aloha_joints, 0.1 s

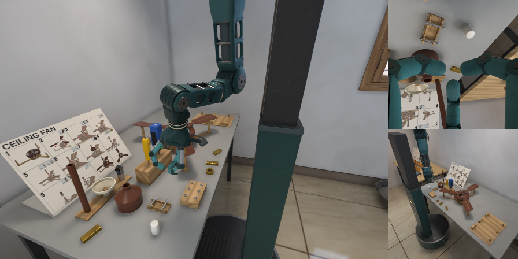R joints -66 -18 113 -14 -109 -20, 195 193 892, 18 37 -91, 3 92 38, 22, tips 0 -20 137, 17 10 136, -16 9 136. Torso joints 842. Base. Camera -65 596 1249, 34 -85 -41, -93 -36 -3
[-1.161, -0.322, 1.980, -0.250, -1.896, -0.342, 0.15, 0.000, -0.020, 0.137, 0.017, 0.010, 0.136, -0.016, 0.009, 0.136, 0.842, 0.000, 0.000, 0.000]

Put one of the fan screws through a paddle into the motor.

[-1.192, -0.323, 1.834, -0.213, -1.887, -0.300, 0.15, 0.000, -0.020, 0.137, 0.017, 0.010, 0.137, -0.016, 0.009, 0.136, 0.842, 0.000, 0.000, -0.001]
